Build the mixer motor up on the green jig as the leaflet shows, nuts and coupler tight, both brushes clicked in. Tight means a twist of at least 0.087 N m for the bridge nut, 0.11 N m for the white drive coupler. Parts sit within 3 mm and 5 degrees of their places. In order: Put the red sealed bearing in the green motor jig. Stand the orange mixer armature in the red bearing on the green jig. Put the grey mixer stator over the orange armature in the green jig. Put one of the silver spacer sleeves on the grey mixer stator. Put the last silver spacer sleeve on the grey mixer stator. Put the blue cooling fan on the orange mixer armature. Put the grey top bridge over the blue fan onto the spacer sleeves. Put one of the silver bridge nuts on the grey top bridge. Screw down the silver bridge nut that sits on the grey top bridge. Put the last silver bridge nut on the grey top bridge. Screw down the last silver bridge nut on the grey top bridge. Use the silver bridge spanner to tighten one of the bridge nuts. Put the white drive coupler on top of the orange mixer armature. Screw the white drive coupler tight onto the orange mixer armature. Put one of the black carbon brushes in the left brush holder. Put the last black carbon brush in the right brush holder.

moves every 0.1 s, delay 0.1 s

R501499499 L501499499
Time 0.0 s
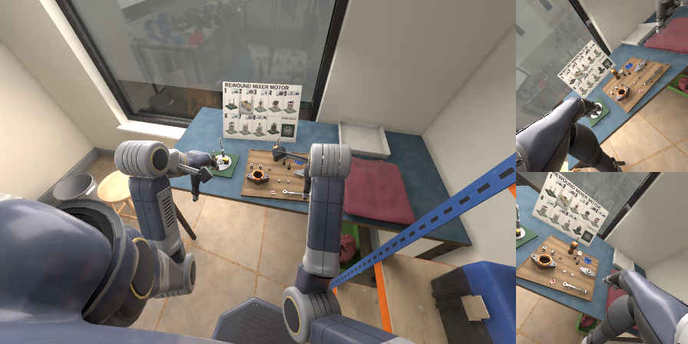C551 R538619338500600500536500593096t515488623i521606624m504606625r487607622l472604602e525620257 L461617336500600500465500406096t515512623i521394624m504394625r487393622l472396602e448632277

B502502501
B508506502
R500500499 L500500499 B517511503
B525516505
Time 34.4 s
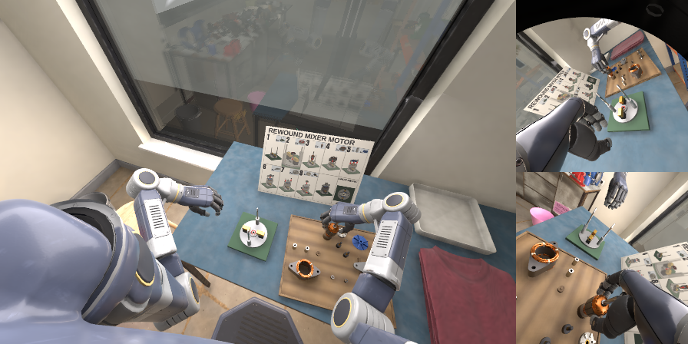C551 R567668321500600500410500544036t515521624i524571626m506571625r490540566l478539560e551628251 L459653329520598503403521488019t515470625i521436625m504435626r488435622l472433609e451634264

Rt500506499i499497499m500497499
Rt501517496i499492498m500493497r500500497l501500498
Rt502528492i498488496m500488495
Rt503528491i498487496m500487495l501500497
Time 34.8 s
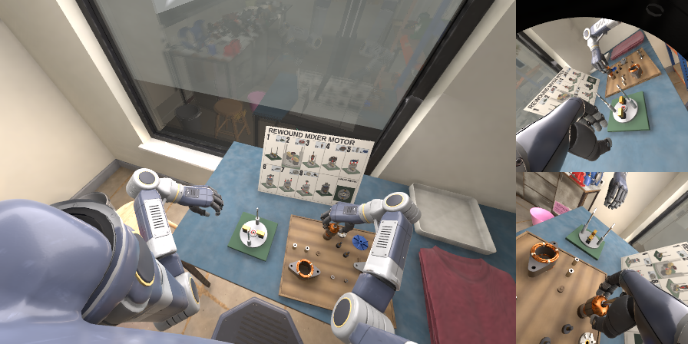C551 R567668321500600500410500544032t515522624i524569625m506570625r490540565l479539559e551628251 L459653329520598503403521488019t515470625i521436625m504435626r488435622l472433609e451634264

Rt503528491i498485496m499486495r500500497l501500497
hold
Rr500500497l500500498
R500498499m500486495r500500497l500500498
R501494499
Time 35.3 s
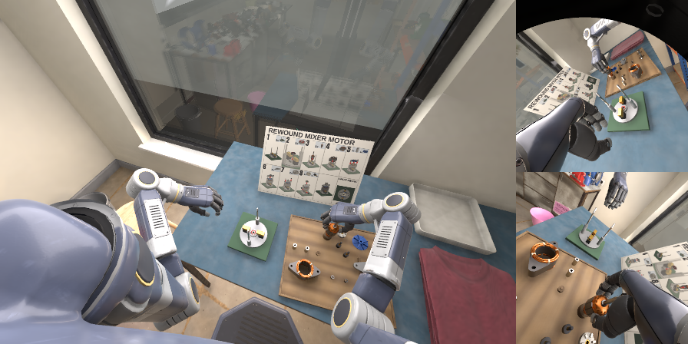C551 R567668321500600500410500544031t515524624i524569625m505569625r491540561l479539555e551629251 L459653329520598503403521488019t515470625i521436625m504435626r488435622l472433609e451634264

R501491499t502527491r499500497l500501498
R500489500
R499487500
R499485499r500501499l500501498
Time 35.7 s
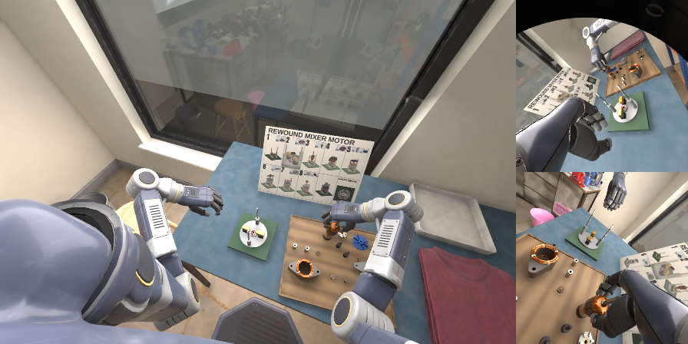C551 R567665320500600500410500544031t515523624i524569625m506569625r490540558l479540553e551628251 L459653329520598503403521488019t515470625i521436625m504435626r488435622l472433609e451634264

R497485499500499500500
R489485500500496500500
R480484500500493500500r500502499l500501499
R470485500500490500500
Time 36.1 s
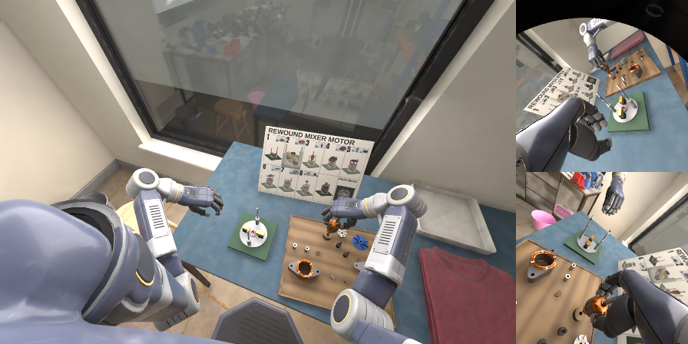C551 R565659321500600500409500542031t515523624i524569625m506569625r490541557l478541551e551628252 L459653329520598503403521488019t515470625i521436625m504435626r488435622l472433609e451634264

R462486500500488500500
R457488500500487500500
R454489500500486500500
R453489501500486500500
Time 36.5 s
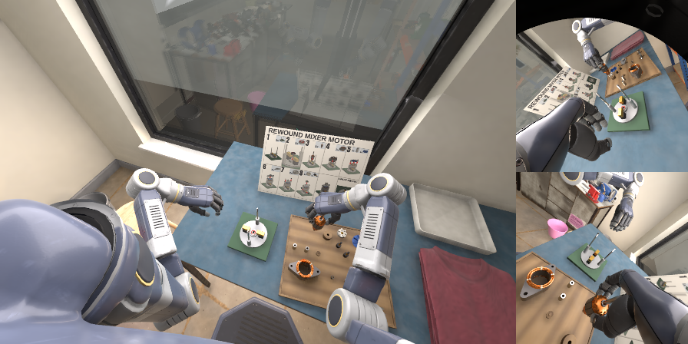C551 R549654321500600500403500525031t515524624i524569625m506569625r490542556l478542551e548627253 L459653329520598503403521488019t515470625i521436625m504435626r488435622l472433609e451634264

R452491500500486501500
R451493499500486501500
R450493500500486500500e484493509
R449493500500486500500e482492511
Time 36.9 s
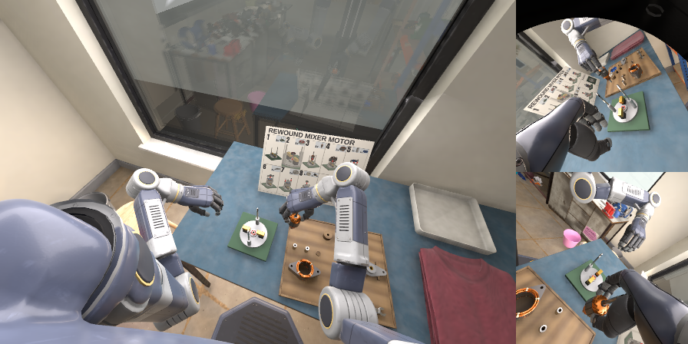C551 R528650322500600500400500503031t515524624i524569625m506569625r490542556l478542551e544626256 L459653329520598503403521488019t515470625i521436625m504435626r488435622l472433609e451634264

R450494500500487501500
R455496500500488501500
R461499499500489501500
R468502499501490501500
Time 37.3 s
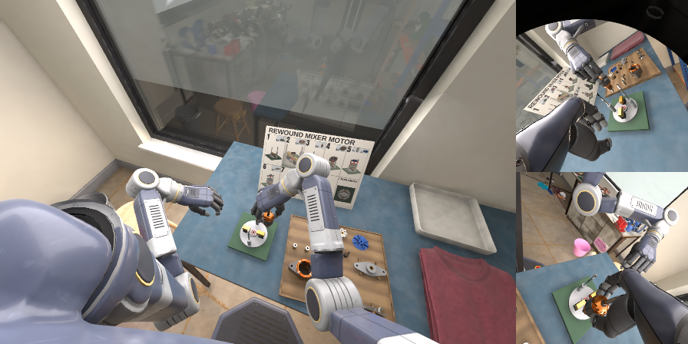C551 R506648323501600499401500483031t515524624i524569625m506569625r490542556l478542551e537622261 L460652329521598503403521488019t515470625i521436625m504435626r488435622l472433609e451634264

R476505499501492500500
R487511499500496500500
R497514499500499501500
R501511499
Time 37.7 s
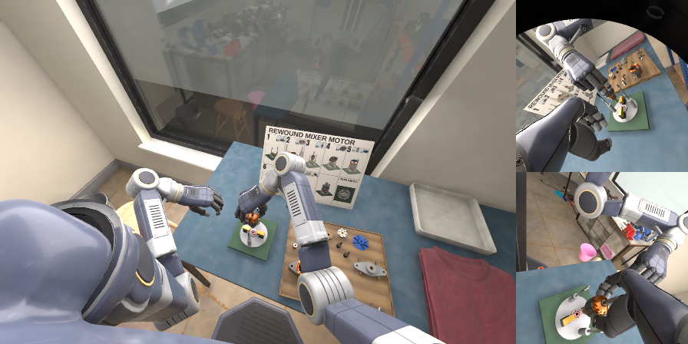C551 R495652324501600499404501471031t515524624i524569625m506569625r490542556l478542551e534619264 L460652329521598503403521488019t515470625i521436625m504435626r488435622l472433609e451634264

R502507499
hold
hold
hold
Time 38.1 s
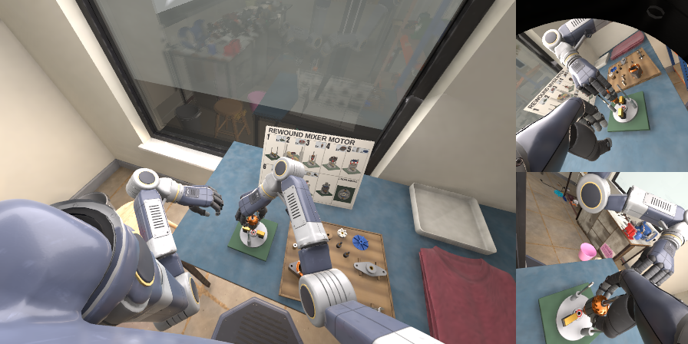C551 R495656324500600499404500471031t515524624i524569625m506569625r490542556l478542551e534620263 L460652329520598503403521488019t515470625i521436625m504435626r488435622l472433609e451634264

hold
R501499498502499501500
R502499497503499501500
R502501498502500501500
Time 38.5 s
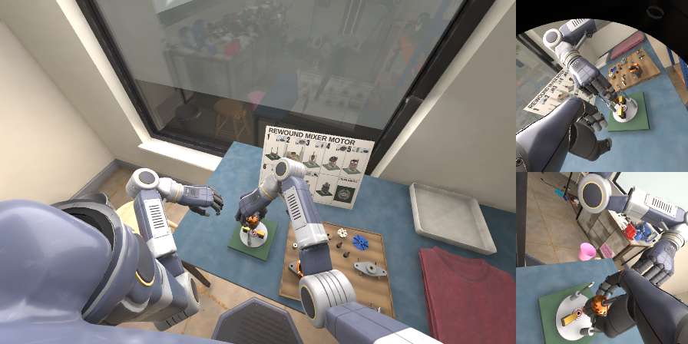C551 R495656324499600501404500471031t515524624i524569625m506569625r490542556l478542551e534620262 L460652329521598503403521488019t515470625i521436625m504435626r488435622l472433609e451634264

R501503499
R501504499
R501504499
R501504499
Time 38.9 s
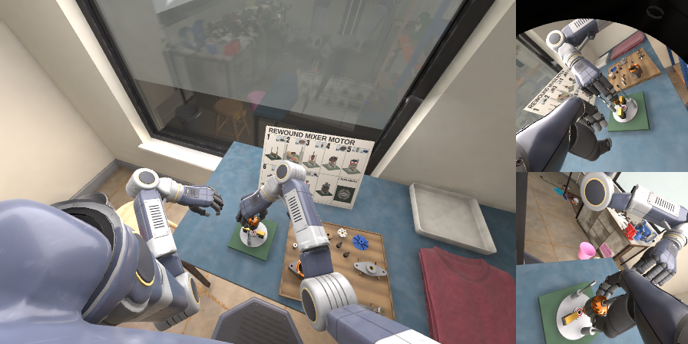C551 R495658324499600502404499471031t515524624i524569625m506569625r490542556l478542551e535621261 L460652329521598503403521488019t515470625i521436625m504435626r488435622l472433609e451634264

R501504499
R500504499
R500504499
R501504498
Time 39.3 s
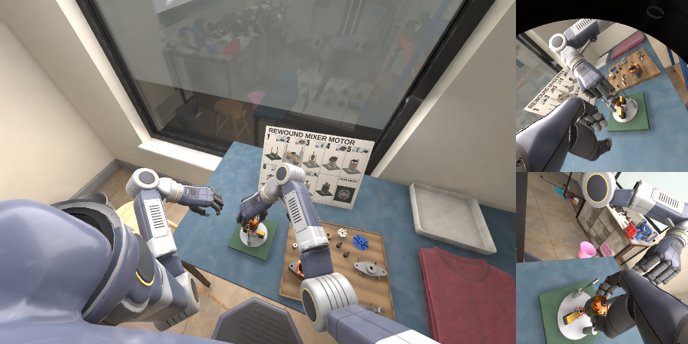C551 R495661324499600502404499471031t515524624i524569625m506569625r490542556l478542551e535621261 L460652329521598503403521488019t515470625i521436625m504435626r488435622l472433609e451634264

R501504498
R501504499
R501498499t501527491i498484495r499501499
hold
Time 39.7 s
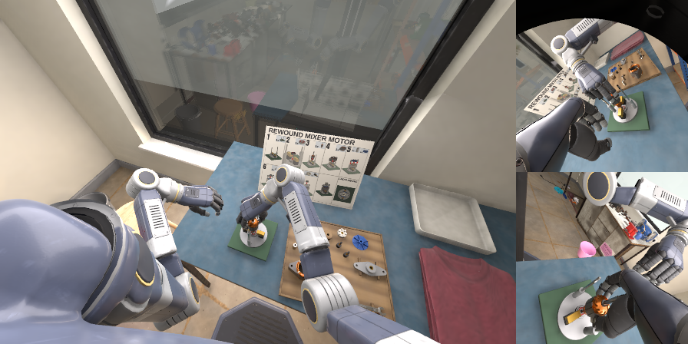C551 R495662324498600502404499471030t515524624i524569625m506569625r490542556l478542551e535621261 L460652330521598503403521488019t515470625i521436625m504435626r488435622l472433609e451634264

hold
hold
hold
hold
hold
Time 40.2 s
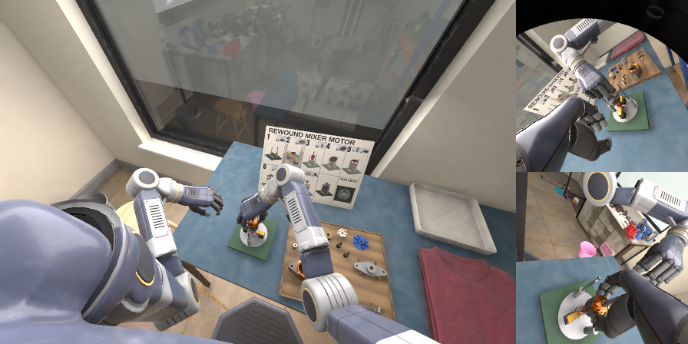C551 R495662324499600502404499471030t515523624i524568625m506569625r489543556l478542550e535621261 L460652329521598503403521488019t515470625i521436625m504435626r488435622l472433609e451634264

R501495498
R501492498
hold
hold
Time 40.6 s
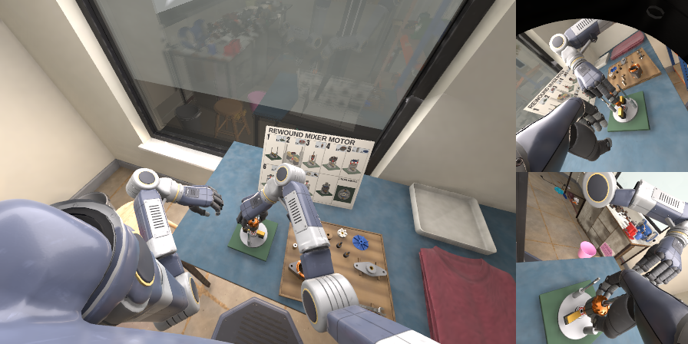C551 R496661324499600502404499471030t514523624i524568625m506569625r489543556l478542550e535621261 L460652329521598503403521488019t515470625i521436625m504435626r488435622l472433609e451634264

hold
hold
R500498498501500500500
R500499498
R500502499
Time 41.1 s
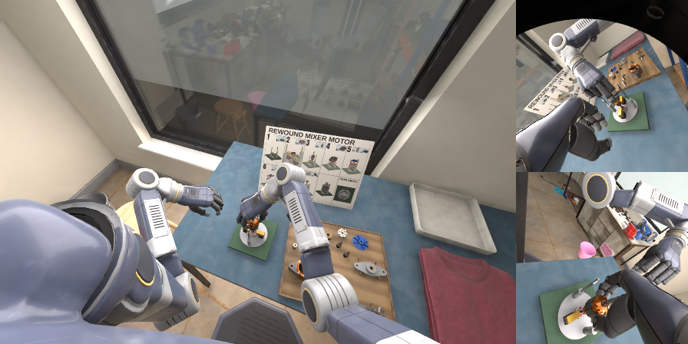C551 R495660324499600503404500471030t514523624i524568625m506569625r489543556l478542550e535621261 L460652329521598503403521488019t515470625i521436625m504435626r488435622l472433609e451634264

R501503499t503527491
R501503499
R501503499
R500504498
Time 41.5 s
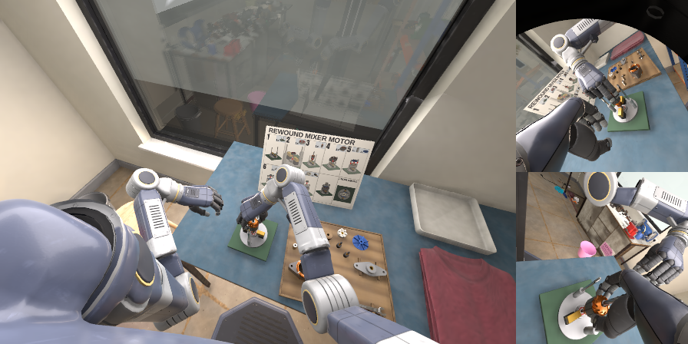C551 R495662324499600503404500471030t515523624i524568625m506569625r489543556l478542550e536622260 L460652329521598503403521488019t515470625i521436625m504435626r488435622l472433609e451634264

R500506498
R501498498
hold
hold
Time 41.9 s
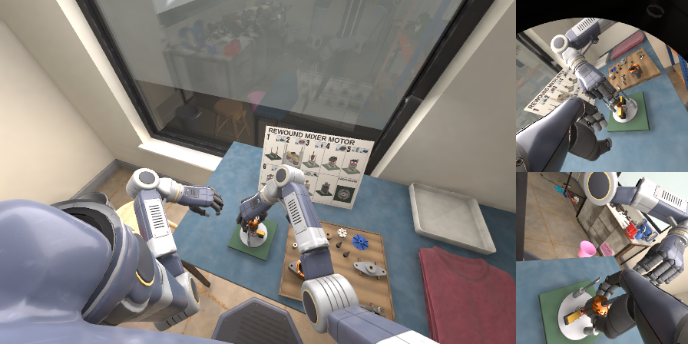C551 R495662324499600503404500471030t515523624i524568625m506569625r489543556l478542550e535622261 L460652330521598503403521488019t515470625i521436625m504435626r488435622l472433609e451634264

hold
hold
hold
R500495499t504528492i497485496m500487496
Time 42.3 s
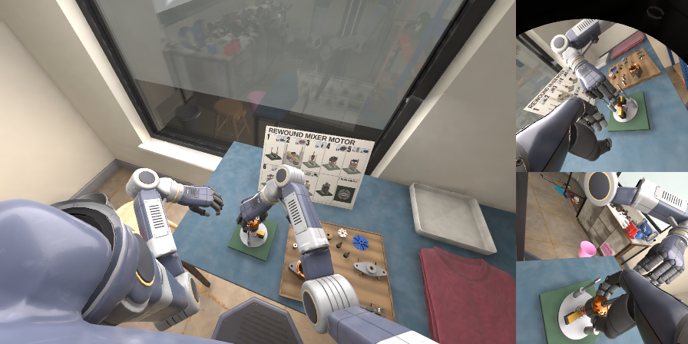C551 R495662324499600503404500471030t515523624i524568625m506569625r489543556l478542550e536622260 L460652329521598503403521488019t515470625i521436625m504435626r488435622l472433609e451634264

R500493499
R500493499
R500494498
hold
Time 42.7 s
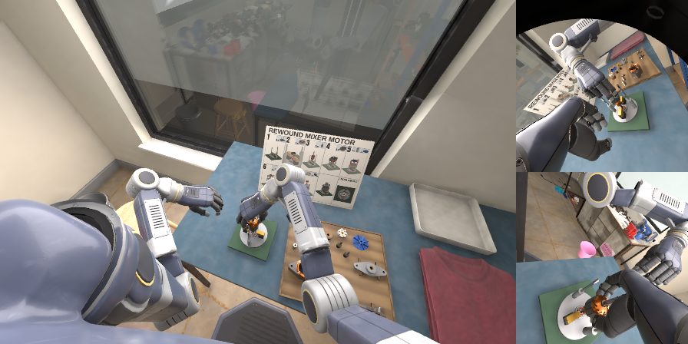C551 R495660324499600503404500471031t516523624i524569625m506569625r489543556l478542550e535621260 L460652329521598503403521488019t515470625i521436625m504435626r488435622l472433609e451634264

hold
hold
R501499499500500499500
R501499499500500498500
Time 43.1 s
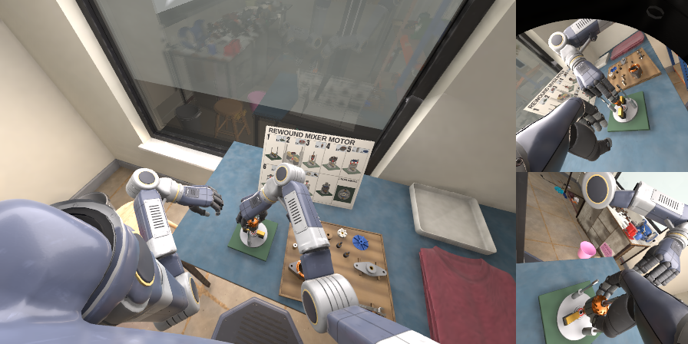C551 R495660323499600503404500471031t516523624i524569625m506569625r489543556l478542550e535621261 L460652329521598503403521488019t515470625i521436625m504435626r488435622l472433609e451634264

R501500499
R501502499
R501504499
R501504498
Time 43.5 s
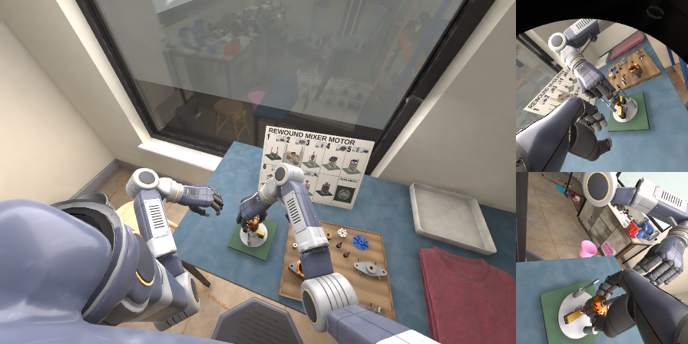C551 R495661324501600503404501471031t516523624i524569625m506569625r489543556l478542550e535621261 L460652329521598503403521488019t515470625i521436625m504435626r488435622l472433609e451634264

R501503498
R501503499
R501504499t501528491
R501504499
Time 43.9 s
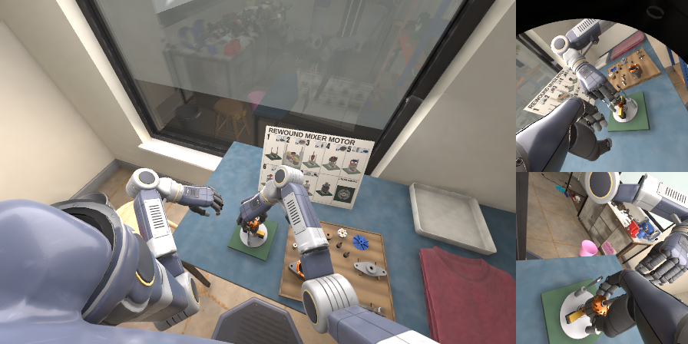C551 R496664324501600503404501471031t516523624i524569625m506569625r489543556l478542550e536622261 L460652329521598503403521488019t515470625i521436625m504435626r488435622l472433609e451634264

R500504499
R500503499
R500502499
hold
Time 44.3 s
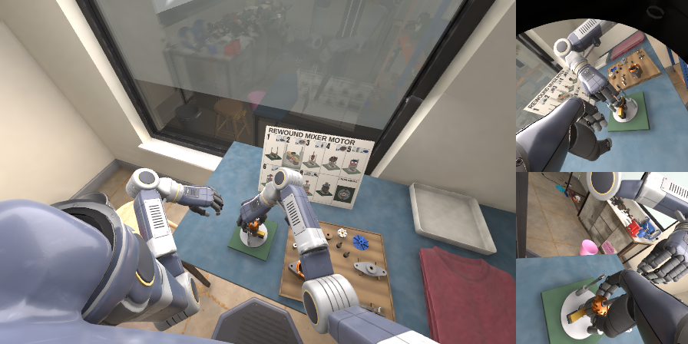C551 R495666324501600503404501471031t515523624i524569625m506569626r489543556l478542550e536622260 L460652329521598503403521488019t515470625i521436625m504435626r488435622l472433609e451634264

R501499498
hold
hold
R501500499t501514497i499492498m500493498
Rt501500500i500499500m500499500
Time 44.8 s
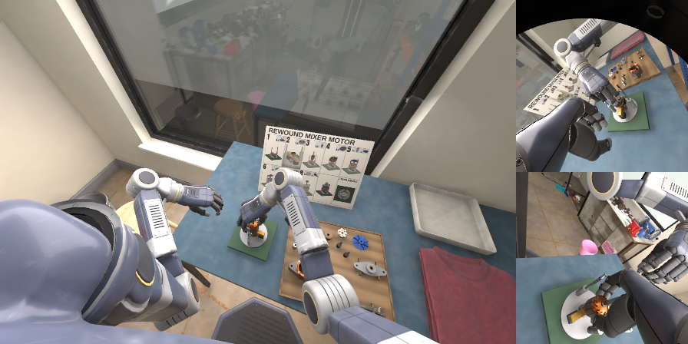C551 R495666324501600503404501471031t515523624i524569625m506569626r489543556l478542550e536622260 L460652329521598503403521488019t515470625i521436625m504435626r488435622l472433609e451634264

Rt500498500i500502500m500501500
Rt500498500i500503500m500503500
Rt500497500i500504500m500504500
Rt500493500i500508500m500508500r500499502l500499501
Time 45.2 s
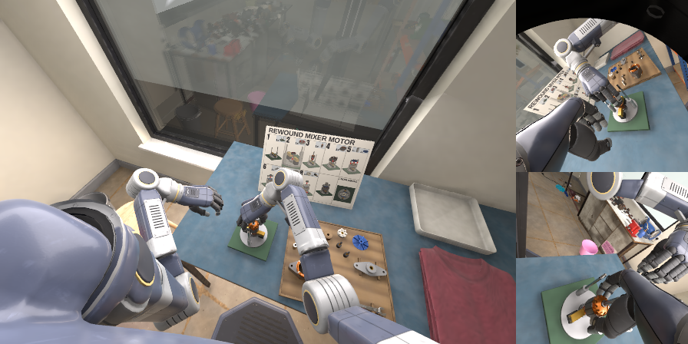C551 R496666324501600503404501471036t515520624i524571626m506572626r489543556l478542550e536622260 L460652329521598503403521488019t515470625i521436625m504435626r488435622l472433609e451634264

Rt500494500r501496503l501498505
Rt500496500r500499505l500499504
Rt500499500i500501500r500499504l501498504
Rm501500500r500500507l501499504
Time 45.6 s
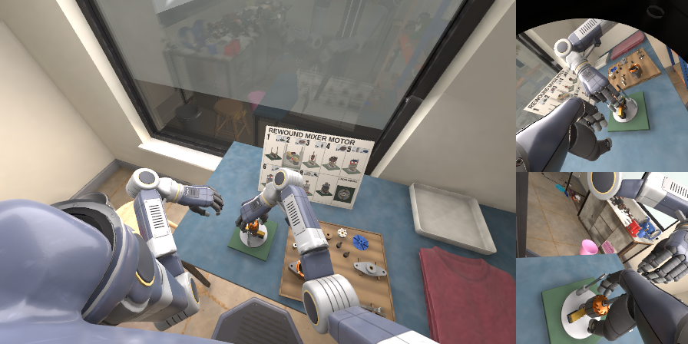C551 R496666324501600503404501471049t515515624i524579626m506579626r490541560l478540554e536622260 L460652329521598503403521488019t515470625i521436625m504435626r488435622l472433609e451634264

R500496499l501499504
R500491498t500501500l500500504
R500487498l500500502
R501485499
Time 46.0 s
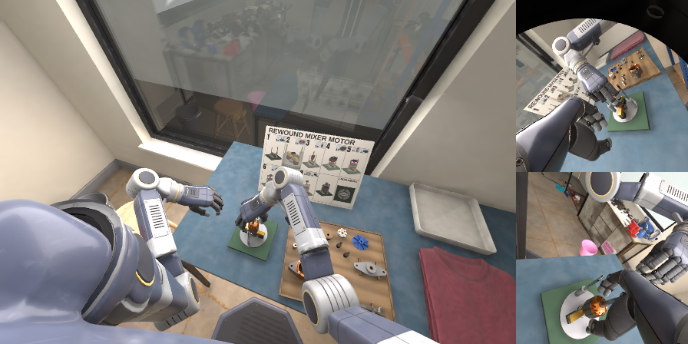C551 R495664324501600503404501471049t515515624i524578626m507579626r490540566l479539559e536622260 L460652329521598503403521488019t515470625i521436625m504435626r488435622l472433609e451634264

R501481500
R500477499
R500472498500502500500
R501466496500503500500
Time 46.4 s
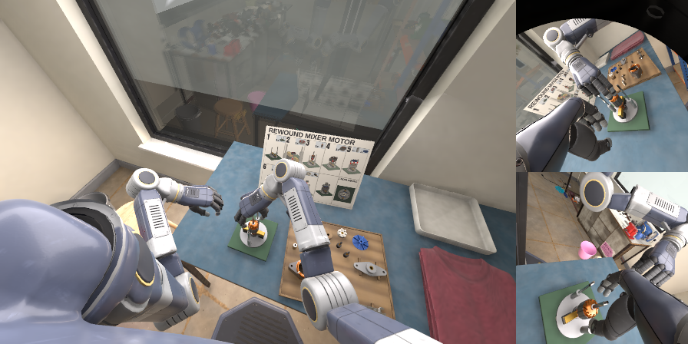C551 R495655324501600503404501471048t515515624i524578626m507579626r490540566l479539559e535621262 L460652329521598503403521488019t515470625i521436625m504435626r488435622l472433609e451634264

R506470493500507500500
R513482489500514500500
R519492484499518500500
R521495483499518500500
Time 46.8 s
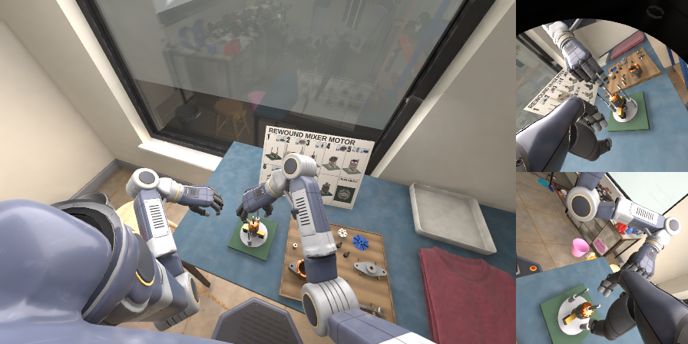C551 R499644320501600503401501487048t515515624i524578626m507579626r490540566l479539559e536622259 L460652329521598503403521488019t515470625i521436625m504435626r488435622l472433609e451634264

R521498483500518500500
R520500483500518500500
R520501483499518500500
R521502484499518500500
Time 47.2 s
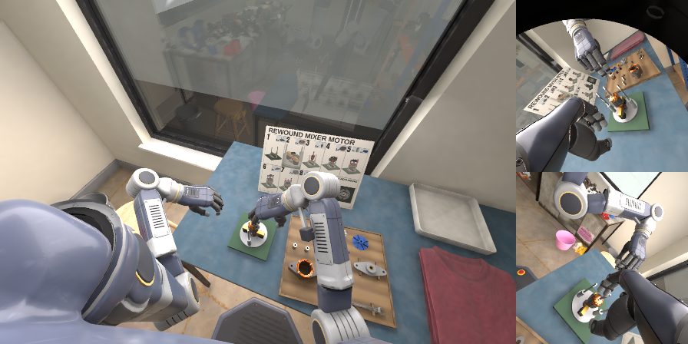C551 R508643313501600502401501515048t515515624i524578626m507579626r490540566l479539559e540629248 L459652330521598503403521488019t515470625i521436625m504435626r488435622l472433609e451634264

R521504484500518500500
R521505483500518500500
R521505483499518500500
R521505484500518500500
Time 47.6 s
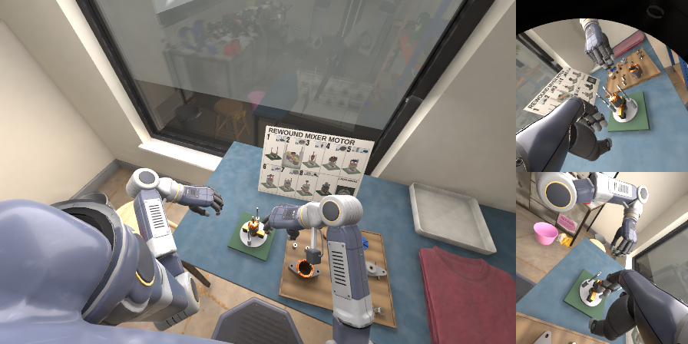C551 R517645306501600501409501542048t515515624i524578626m507579626r490540566l479539559e545633235 L459652330521598503403521488019t515470625i521436625m504435626r488435622l472433609e451634264

R520506484500518500500
R520508484500518500500
R520509484500518500500
R520509485500518500500
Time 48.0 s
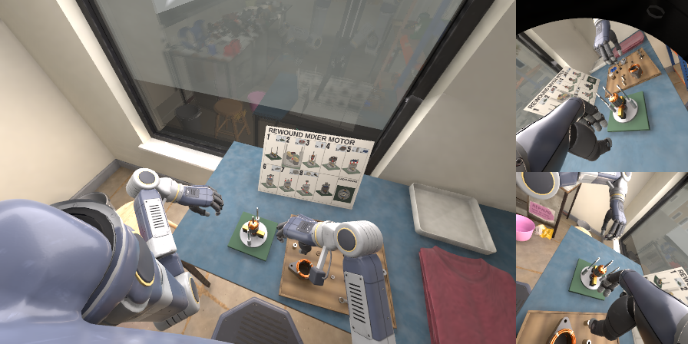C551 R526649299501600501425501566048t515515624i524578626m507579626r490540566l479539559e551634220 L459652330521598503403521488019t515470625i521436625m504435626r488435622l472433609e451634264

R519510485500518500500
R517513486500518501500e519491465
R515514487500517501500
R514515488500516500500
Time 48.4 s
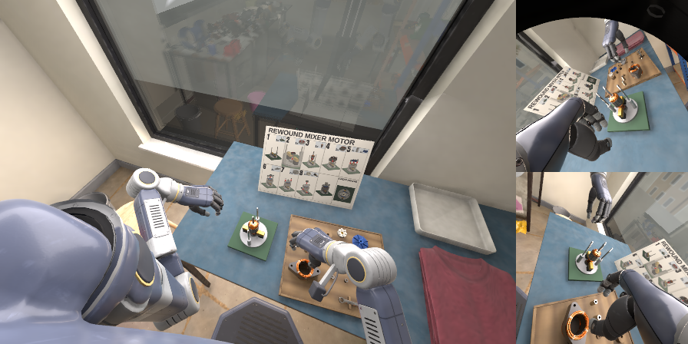C551 R534654293500600500446500584048t515515624i524578626m507579626r490540566l479539559e558631204 L459652330521598503403521488019t515470625i521436625m504435626r488435622l472433609e451634265

R511516491500515500500
R507515494500513500500
R504514497500510500500
R502514498500507500500
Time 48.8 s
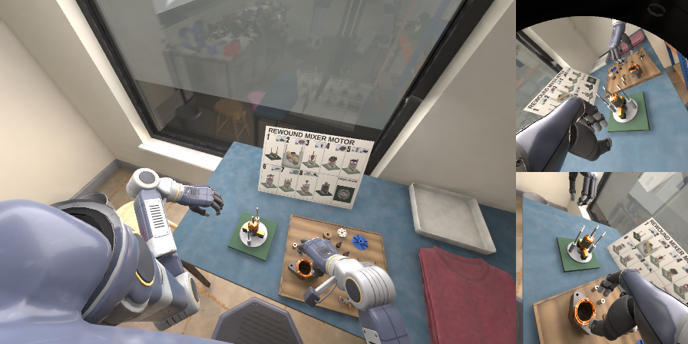C550 R538661290500600500466500594048t515515624i524578626m507579626r490540566l479539559e562627193 L459652330520598503403521488019t515470625i521436625m504435626r488435622l472433609e451634265

R501512498500505500500
R500510498
R500506499
R500503499
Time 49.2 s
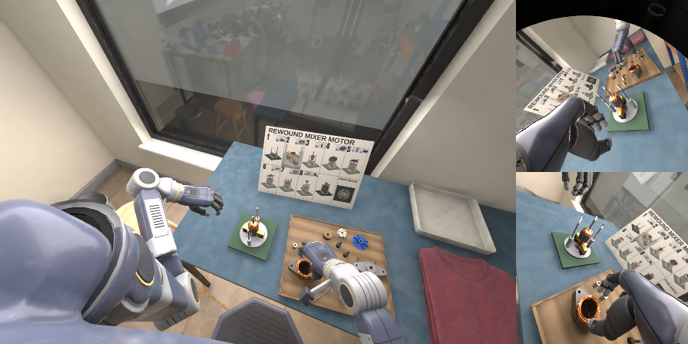C551 R538666290500600500471500596048t515515624i524578626m507579626r490540566l479539559e563626191 L460652330520598503403521488019t515470625i521436625m504435626r488435622l472433609e451634265

hold
hold
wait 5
R498508499501499500500t500492500i500508500m500508500
R498516499t500486500i500514500m500514500
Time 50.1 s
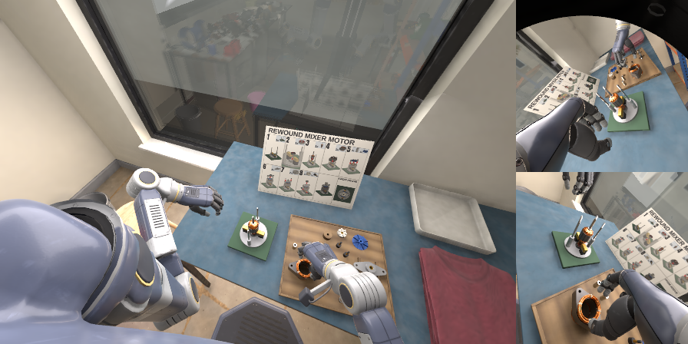C551 R538666290500600500471500596048t515515624i524578626m507579626r490540566l479539559e563626191 L460652330520598503403521488019t515470625i521436625m504435626r488435622l472433609e451634265

R498519499
R499519499
R500516499
R500511499
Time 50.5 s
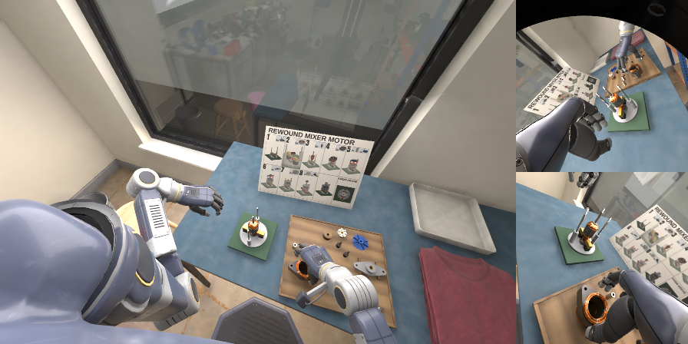C551 R538674290500600500470500595075t515502625i524592626m507592626r490540566l479539559e564625190 L460652330520598503403521488019t515470625i521436625m504435626r488435622l472433609e451634265

R500508499
R500506499
R500503499
R500501499
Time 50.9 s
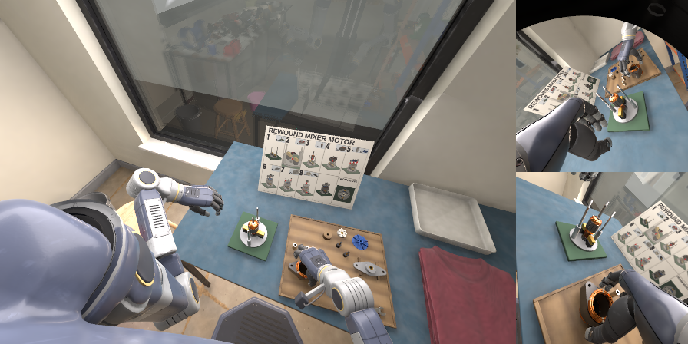C551 R538679290500600500470500595076t515501624i524592626m507592626r490540566l479539559e564625190 L460652330520598503403521488019t515470625i521436625m504435626r488435622l472433609e451634265

hold
hold
Rt500504500i500497500m500496500
Rt500505500i500496500
Rt500505500m500496500
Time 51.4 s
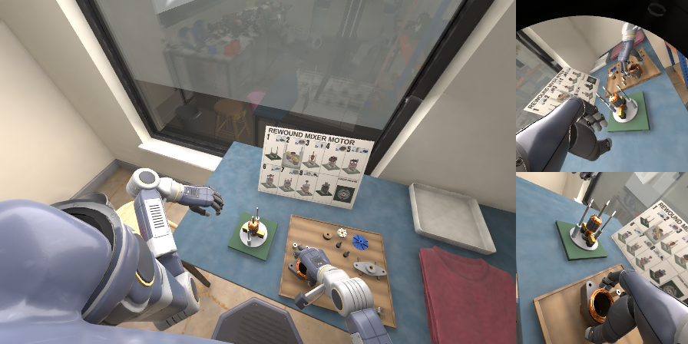C551 R538679290500600500470500595073t515503624i524591626m507591626r490540566l479539559e564625190 L460652330520598503403521488019t515470625i521436625m504435626r488435622l472433609e451634265

Rt500505500i500496500m500495500
Rt500504500i500496500m500495500
Rt500504500i500496500m500495500
Rt500504500i500496500m500495500
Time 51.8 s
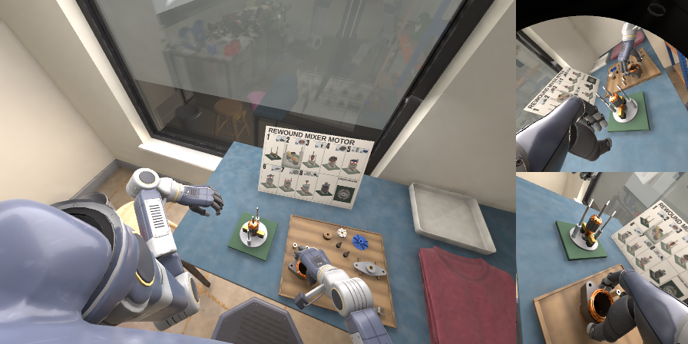C551 R538679290500600500470500595062t515508624i524586626m507585626r490540566l479539559e564625190 L460652330520598503403521488019t515470625i521436625m504435626r488435622l472433609e451634265

Rt500504500i500496500m500494500
Rt500504500i500496500m500494500
Rt500501500i500500499m500499499
Rt501512499i499495499m500494498r500500499l500500499
Rt501524497i499490499m499489497r500500497l501500497
Rt502531494i499485499m499485496
Rr500500497
